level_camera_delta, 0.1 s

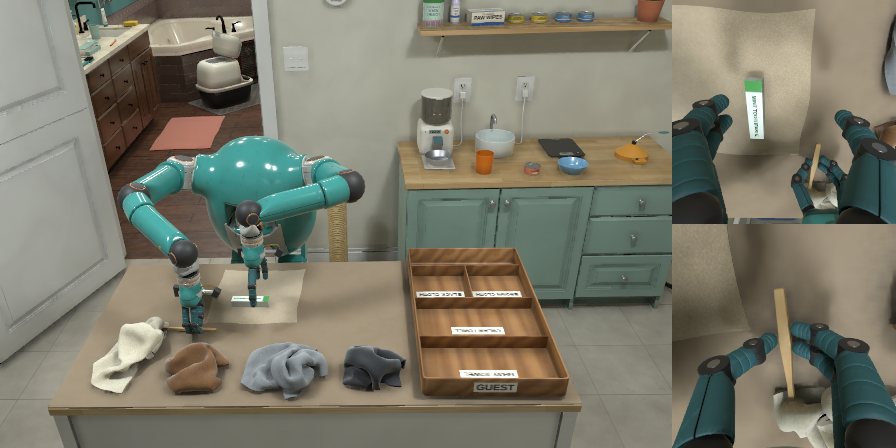R -417 1058 1350, 1 100 0, -10 0 -100, 14, tips 0 -16 144, 12 15 146, -12 16 146. L -252 982 1418, 0 100 0, -6 0 -100, 111, tips 0 64 147, 12 -64 148, -12 -64 148. Base. Camera 1878, -2 48 87, 100 3 0

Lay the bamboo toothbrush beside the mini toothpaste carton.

R490498500499500491516t500491501i500507500m500506500 L485502491500500500484t500492499i500508499m500508499 B500500500
